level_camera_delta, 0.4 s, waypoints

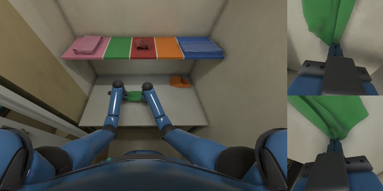R 27 723 466, 1 99 16, 60 -13 79, 6. L -179 725 488, 0 99 15, 0 15 -99, 5. Base. Head 0 54. Camera 1599, 0 81 58, 100 0 0

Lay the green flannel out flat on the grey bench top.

R510467505514473493499 L506467497515500500501 B500500500
